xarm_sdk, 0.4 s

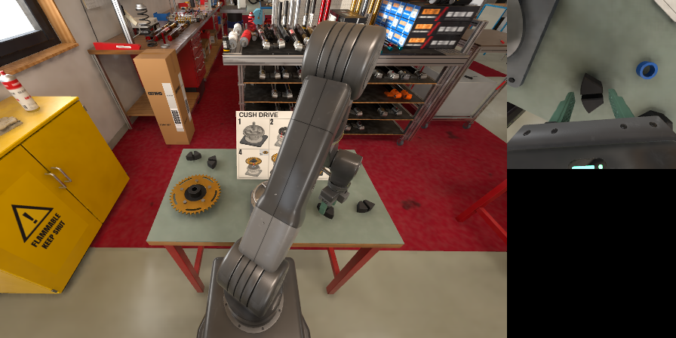R 362 -287 38, -1 1 -100, 63 -78 -1, 59. Base. Head 0 45. Camera -87 -1 693, 71 0 -71, 0 -100 0
arm.set_servo_cartesian([361.7, -286.6, 38.4, -179.5, 0.0, 38.8])
arm.set_gripper_position(456)
base.move(0.0, 0.0, 0.0)
head.move(0.1, 45.0)

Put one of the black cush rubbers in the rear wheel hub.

arm.set_servo_cartesian([361.4, -287.5, 32.6, -180.2, -0.1, 38.8])
arm.set_gripper_position(433)
base.move(-0.2, -0.1, 0.0)
